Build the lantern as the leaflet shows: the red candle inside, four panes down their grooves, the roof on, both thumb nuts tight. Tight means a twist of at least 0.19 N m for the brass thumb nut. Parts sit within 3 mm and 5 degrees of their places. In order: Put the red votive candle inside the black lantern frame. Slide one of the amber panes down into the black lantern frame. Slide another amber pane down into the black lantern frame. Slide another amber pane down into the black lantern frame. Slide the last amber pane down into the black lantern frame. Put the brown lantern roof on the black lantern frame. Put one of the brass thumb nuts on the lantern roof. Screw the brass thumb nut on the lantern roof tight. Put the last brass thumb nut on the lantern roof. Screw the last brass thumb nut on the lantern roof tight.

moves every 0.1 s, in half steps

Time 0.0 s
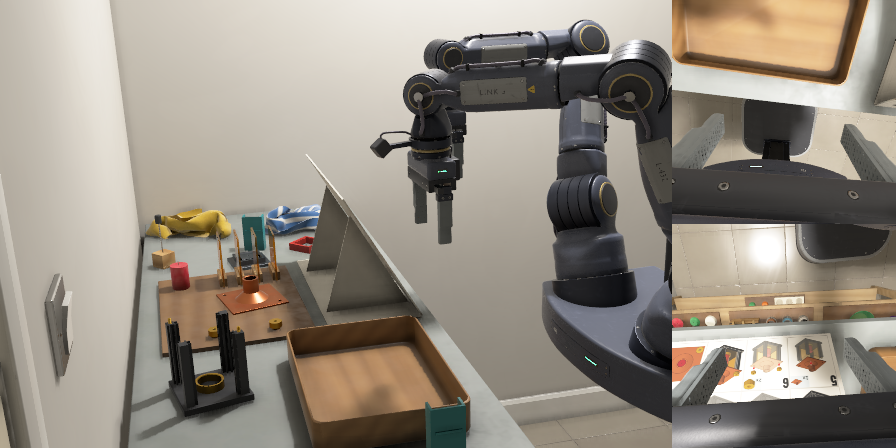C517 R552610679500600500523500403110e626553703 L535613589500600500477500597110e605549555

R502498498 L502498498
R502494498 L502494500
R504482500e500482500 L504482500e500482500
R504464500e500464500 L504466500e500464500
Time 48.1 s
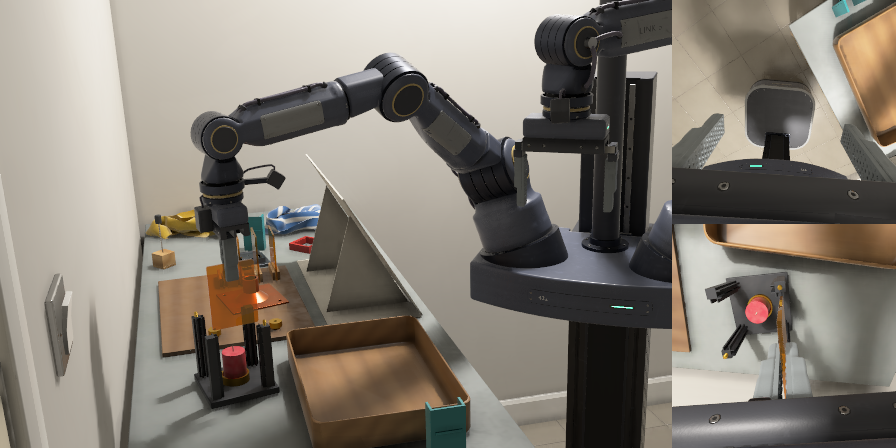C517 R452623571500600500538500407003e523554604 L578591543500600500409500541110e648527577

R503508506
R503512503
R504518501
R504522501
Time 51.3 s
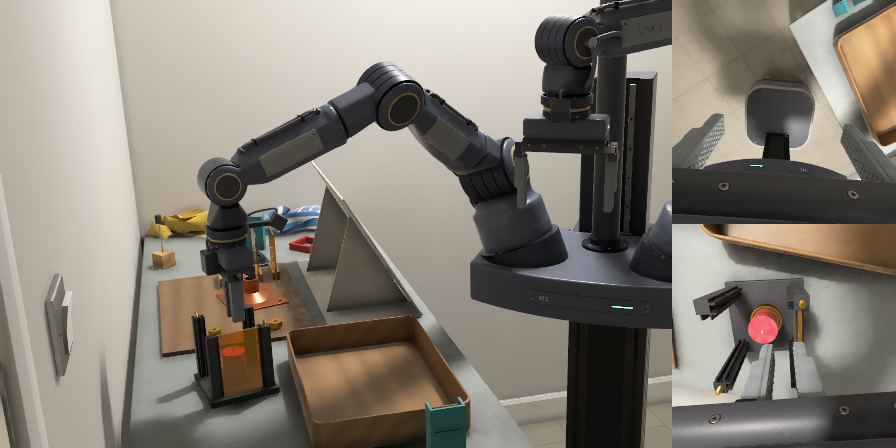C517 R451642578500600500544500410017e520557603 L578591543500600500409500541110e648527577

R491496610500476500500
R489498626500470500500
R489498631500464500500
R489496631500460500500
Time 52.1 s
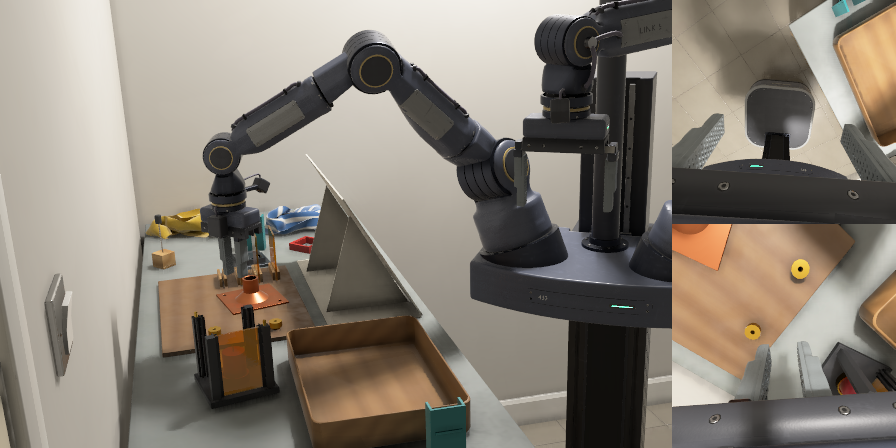C517 R445642631501600500584499446024e514546629 L578591543500600500409500541110e648527577

R487496633501452501500e481500558
R489498631500452500500e480504559
R489498631500454500500e478510561
R487498633500454500500e477516559
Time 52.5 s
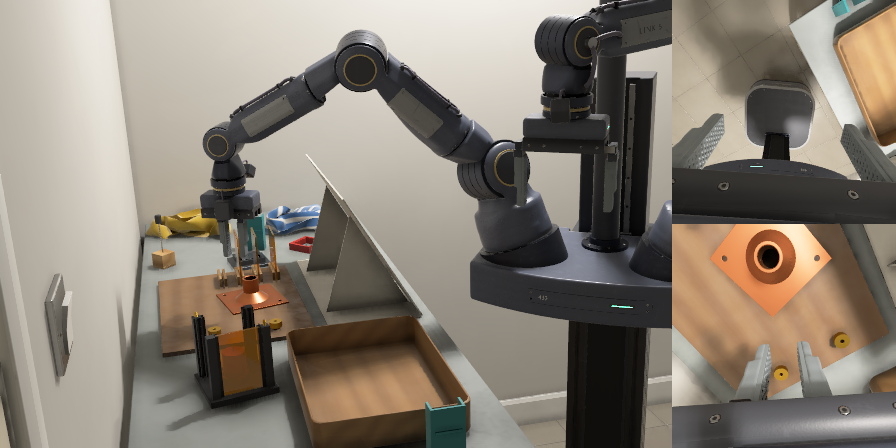C517 R442642658501600500597499477024e510546641 L578591543500600500409500541110e648527577

R488498630499458501500e477520556
R489498634499458501500
R490498633500462500500
R489498631501464501500
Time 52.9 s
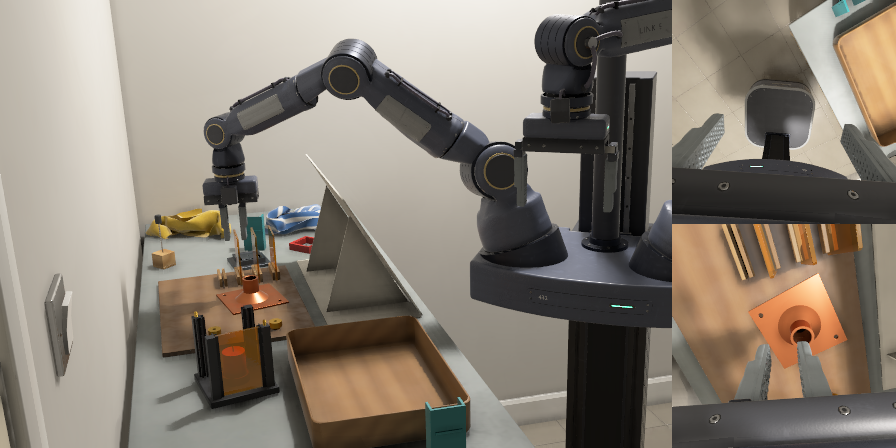C517 R439642685501600499600499505024e505552654 L578591543500600500409500541110e648527577

R489498626501470501500
R490498616500474500500
R494498588500482500500
R497498557500490503500
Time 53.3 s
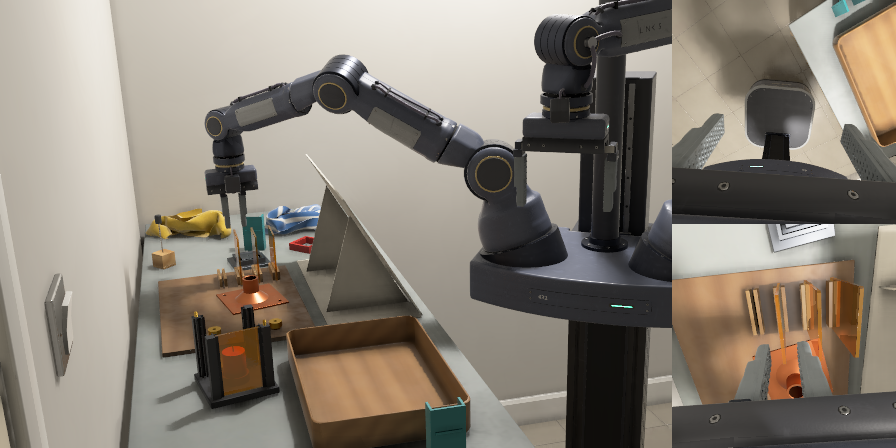C517 R437642706501600500598499521024e501560667 L578591543500600500409500541110e648527577

R500498528500496503500
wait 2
R503498500500500500500
hold
R501502501
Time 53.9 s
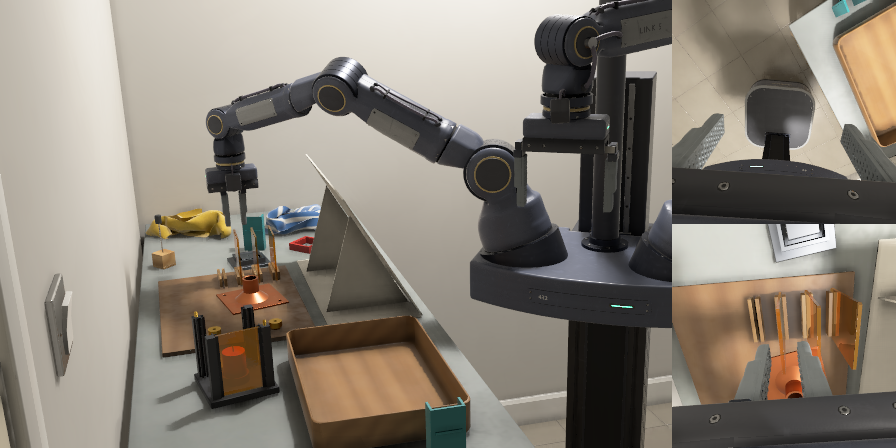C517 R436642708500600499597500522024e500562669 L578591543500600500409500541110e648527577

R501522499
R499544496501502499500
R500562494
R500566497501500501500
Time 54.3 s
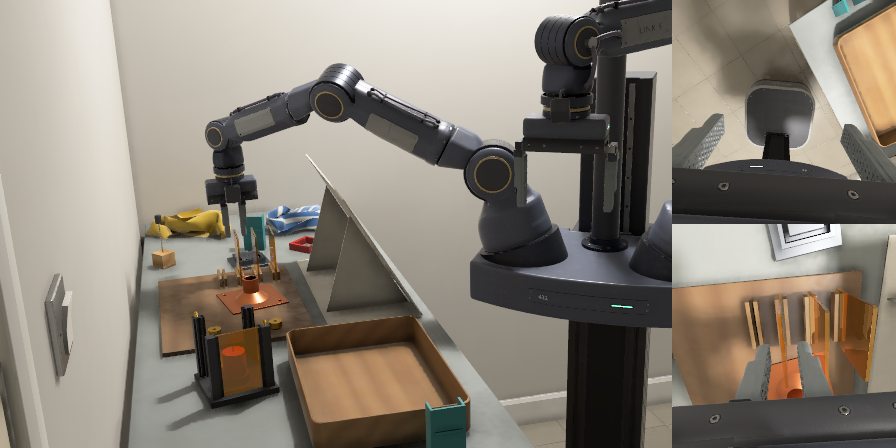C517 R436650708501600500598499522024e498565669 L578591543500600500409500541110e648527577

R504554501
R504538501
R504518501
hold
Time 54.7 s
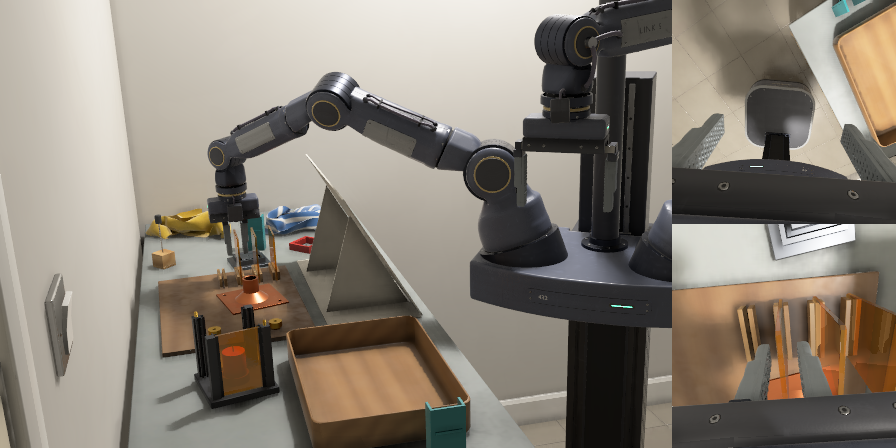C517 R436659708500600500598500522024e497569669 L578591543500600500409500541110e648527577

hold
R501496501500500500476
hold
hold
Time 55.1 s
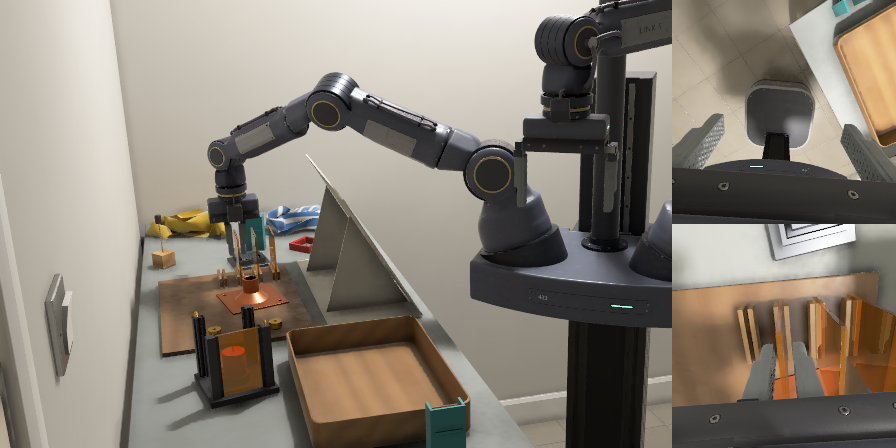C517 R436659708500600500598499522009e497569669 L578591543500600500409500541110e648527577

hold
hold
hold
R503494500
R503474500
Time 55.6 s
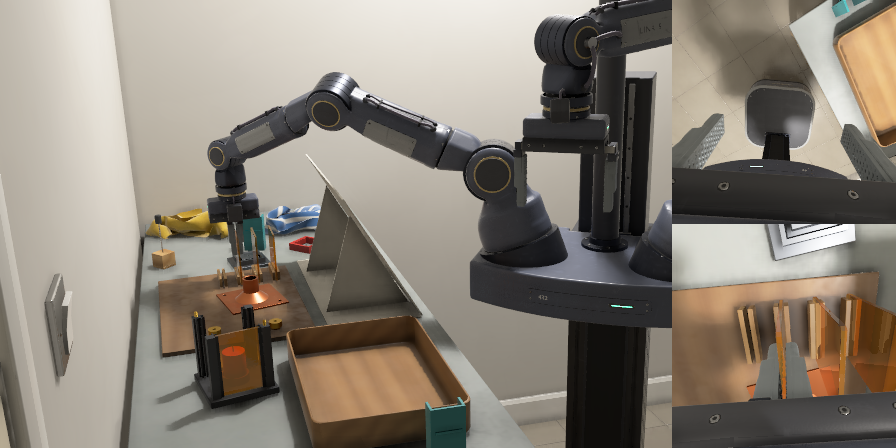C517 R436658708500600500598499522003e497569669 L578591543500600500409500541110e648527577

R503448500
R503418500e514470492
R503402500e516468493
R503414500e513476496
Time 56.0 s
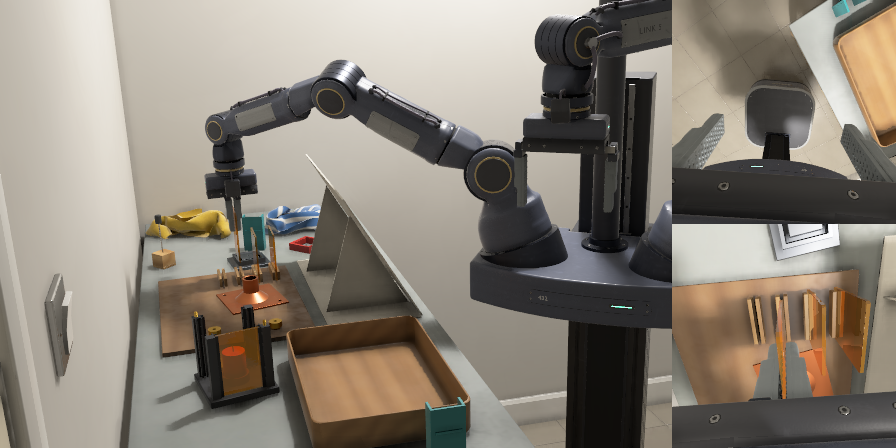C517 R436642708500600501598500522003e500563668 L578591543500600500409500541110e648527577

R501434501
R503468500
R501486501
hold
hold
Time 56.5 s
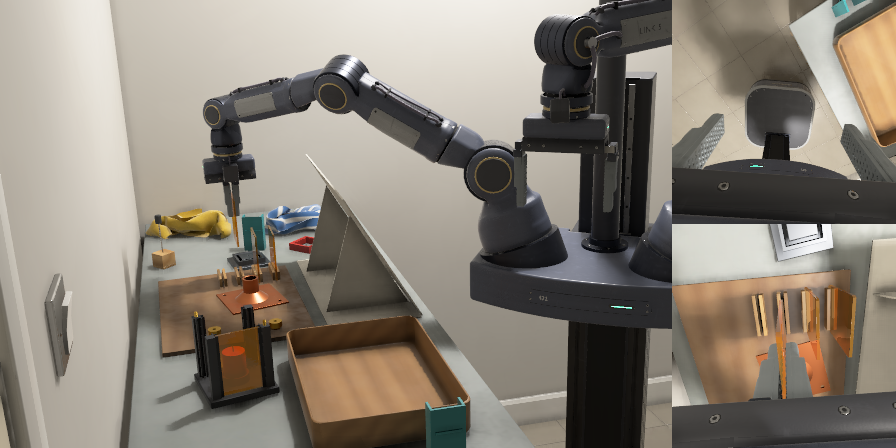C517 R436636708501600500598499522003e501560668 L578591543500600500409500541110e648527577

R504476496
R504452484
R503436455500498500500
R504440424500496500500
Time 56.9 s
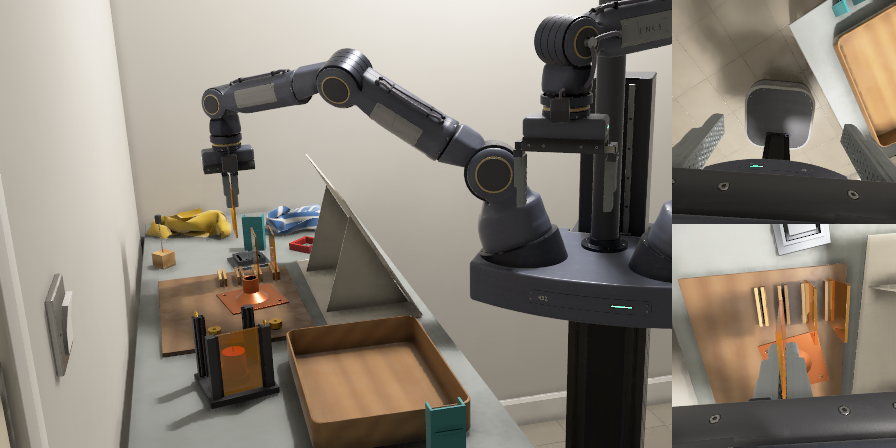C517 R436629703500600500597500522003e503556665 L578591543500600500409500541110e648527577

R502460397500496500500
R503480383500496500500
R503494374499496499500
R504496376499496499500
